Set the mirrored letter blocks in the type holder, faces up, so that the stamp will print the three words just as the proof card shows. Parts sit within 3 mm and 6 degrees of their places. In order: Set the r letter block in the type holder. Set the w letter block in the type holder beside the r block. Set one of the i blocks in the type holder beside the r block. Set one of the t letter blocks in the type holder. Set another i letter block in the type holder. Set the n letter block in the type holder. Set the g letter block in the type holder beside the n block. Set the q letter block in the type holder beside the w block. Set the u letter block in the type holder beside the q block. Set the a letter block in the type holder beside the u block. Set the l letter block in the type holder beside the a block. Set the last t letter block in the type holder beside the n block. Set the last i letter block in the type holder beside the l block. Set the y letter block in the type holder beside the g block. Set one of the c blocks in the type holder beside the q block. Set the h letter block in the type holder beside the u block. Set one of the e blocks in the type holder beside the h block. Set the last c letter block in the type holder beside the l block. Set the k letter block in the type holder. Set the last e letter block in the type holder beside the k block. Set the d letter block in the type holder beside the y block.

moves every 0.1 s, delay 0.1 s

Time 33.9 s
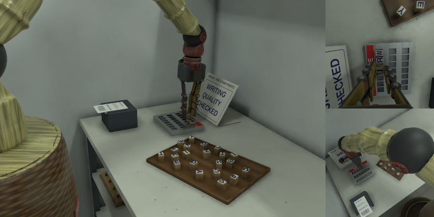C522 R521617541495600498409494458019e467485478

R499503499
R499503499
R499503498500500499500
R498503498501500498500
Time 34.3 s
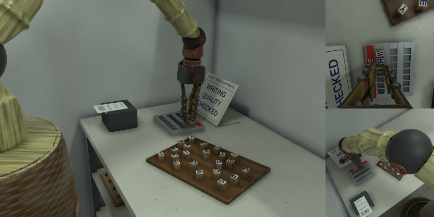C522 R521619541495600498409495458019e467486479

R498504498502500497500
R498505498502500497500
R498505499501500498500
R500499500499500501500
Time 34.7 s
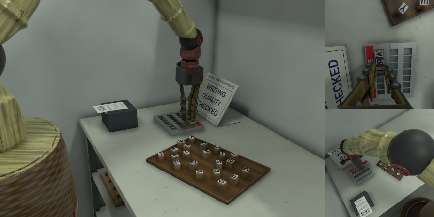C522 R520619540499600500409499458019e466485478

R501495500499500502500
hold
R500495499
hold
